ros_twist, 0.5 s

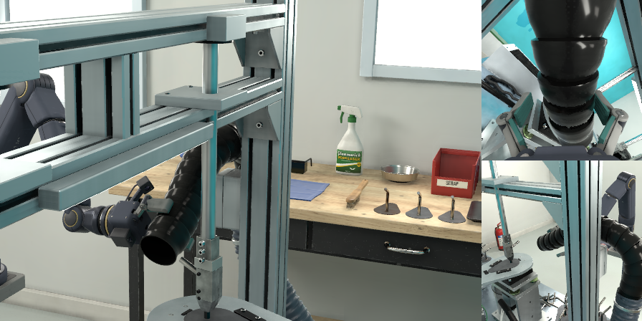R 643 -85 1216, 99 -10 10, -14 -55 82, 96. Camera 1202 -1295 1660, -34 91 -23, 94 35 2

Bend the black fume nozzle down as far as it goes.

twist: {linear: {x: 0.000, y: 0.006, z: -0.007}, angular: {x: 0.08, y: 0.00, z: 0.00}}
gripper: {position: 0.096}
